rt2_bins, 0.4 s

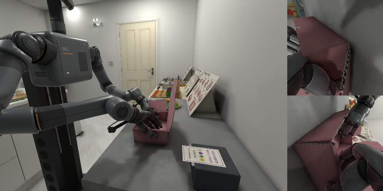R 560 -101 52, 69 6 -73, -6 100 3, 32, tips 17 25 123, 26 74 125, 6 73 124, -15 70 121. L 546 114 31, 86 14 -49, -6 98 18, 0, tips 18 -39 123, 24 -53 125, 6 -51 123, -14 -43 56. Base. Camera 638 -622 362, -23 94 -25, 97 23 -2

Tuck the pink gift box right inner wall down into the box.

0 127 123 122 116 104 129 192 128 132 128 128 126 127 128 127 129 128 127 128 128 128 128 128 128 128 255 128 128 128 128 128 128 128 128 128 128 128 128 128 128 128
